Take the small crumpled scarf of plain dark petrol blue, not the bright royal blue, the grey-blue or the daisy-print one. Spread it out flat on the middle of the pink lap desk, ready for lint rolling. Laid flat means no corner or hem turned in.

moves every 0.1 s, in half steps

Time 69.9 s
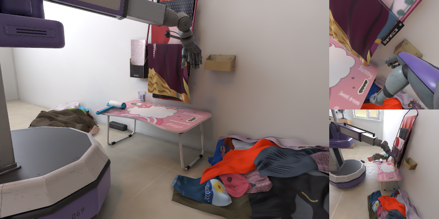C515 R531521540500600500554500584093t515490622i521603619m504605623r487605619l472601598e497467505

R500498500
R497502493500504500500t500504500i500497501m500496500r500496500l500498501
R495508483500508500500t500507500i500494502m500493500r500493500l500495503
R491516466500514500500t500510500i500491503m500490500r500490500l500493504
R488524451500522500500t500510500i500490503m500489500r500490500l500494503
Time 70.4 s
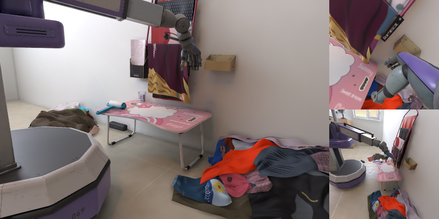C515 R530523536500600500560500580083t515499622i521596621m504597623r488596620l472596602e494469503

R484532439500528498500t500511500i500489502m500489500r500489500l501493503
R481538428500532498500t500511500i500489501m500489500r500489500l501492503
R480542422500534500500t500504500i500499500m500499500r500495500
R480542424500536500500t500509500i500496501m500498500r500496500l500495502
R480544424498536500500t500496500i500497500m500498500r500499500l500499500
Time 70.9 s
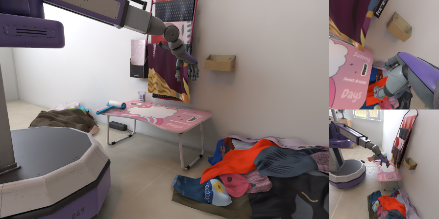C515 R525534517500600501581499558060t515511622i521586623m504587623r488585620l472586605e483477490

R480548422498536500500t500498500m500495500r500497500l500498501
R480552422498536500500t500500499
R480558422498536498500t500504500
R480562424498536498500t500506499i500497500m500498499
R480566422498536500500t501516498i500491500m500494499
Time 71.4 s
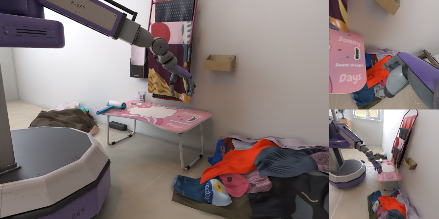C515 R520549497501600501596498529053t515513622i521581623m504582623r488583620l472585606e472488480

R480568422500536500500t500501500i500501500m500499500
R482570422498536500500i500503500m500502501
R483566428498534500500
R484560435498530500500
R488546447498524500500
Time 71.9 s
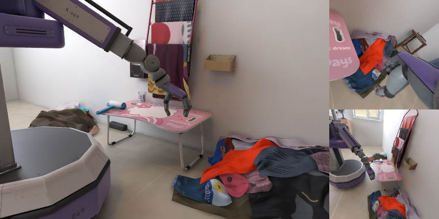C515 R516565480502600501600498503054t515514622i521582623m504583623r488583620l472585606e466502471

R492534462498518500500t500499500
R496520477498510500500
R498508489
hold
hold
hold
